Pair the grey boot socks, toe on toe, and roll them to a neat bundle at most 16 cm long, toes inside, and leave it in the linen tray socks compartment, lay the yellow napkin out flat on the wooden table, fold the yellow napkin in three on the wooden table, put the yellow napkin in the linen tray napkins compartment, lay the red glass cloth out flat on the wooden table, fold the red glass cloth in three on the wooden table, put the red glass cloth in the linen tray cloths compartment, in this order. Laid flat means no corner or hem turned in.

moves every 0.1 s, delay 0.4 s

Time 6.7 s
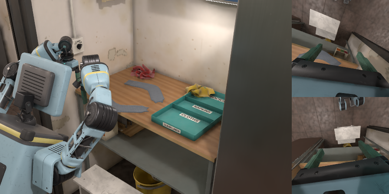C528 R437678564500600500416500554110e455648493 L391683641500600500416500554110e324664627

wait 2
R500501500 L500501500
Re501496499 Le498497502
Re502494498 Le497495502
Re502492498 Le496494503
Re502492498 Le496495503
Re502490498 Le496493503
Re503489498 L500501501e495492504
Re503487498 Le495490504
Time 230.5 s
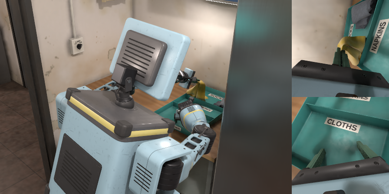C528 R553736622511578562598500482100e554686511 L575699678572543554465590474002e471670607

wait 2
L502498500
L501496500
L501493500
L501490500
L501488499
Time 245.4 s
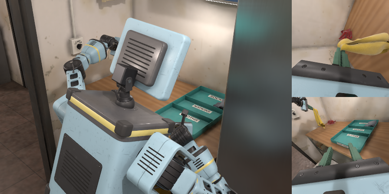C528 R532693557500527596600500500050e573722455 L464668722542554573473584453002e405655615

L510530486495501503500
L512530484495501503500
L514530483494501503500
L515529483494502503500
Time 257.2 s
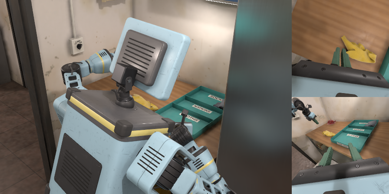C528 R532693557500527596600500500050e572722455 L468701688513588546586513450007e401660614

L490497506500489496500
L492497505500491497500
L495498503500494498500
hold
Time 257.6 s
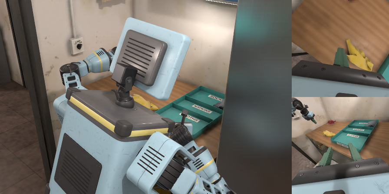C528 R532693557500527596600500500050e572722455 L462700691510588547595505470000e400660614

hold
L500500500
B500500496
B501501487
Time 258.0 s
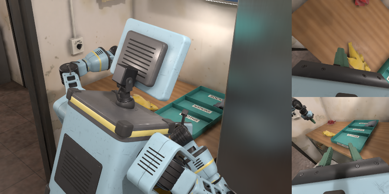C528 R532693557500527596600500500050e572723456 L459699693508588548599500483000e399659614

B502501475
B503502463
B503502451
B504502442
B504503434
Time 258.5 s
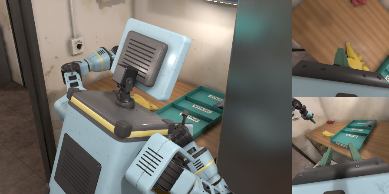C528 R534693555503527596600500497050e572723454 L464699693509587548598500481000e401659615

B505503429
B505503426
B505503425
B505504425
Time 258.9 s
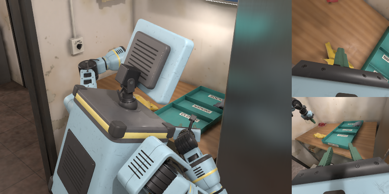C528 R545693545518527595598500482050e568723440 L498699692517587546594500465000e421659623

B505503428
B505503433
B504503441
B503502450
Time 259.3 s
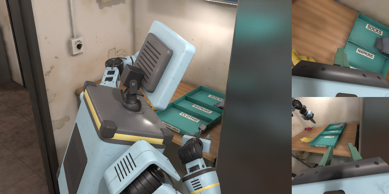C528 R558693527539527588592500460050e557723420 L546699681526588541584500445000e455659631

R499500500 B503501460
B502501472
B501501485
hold
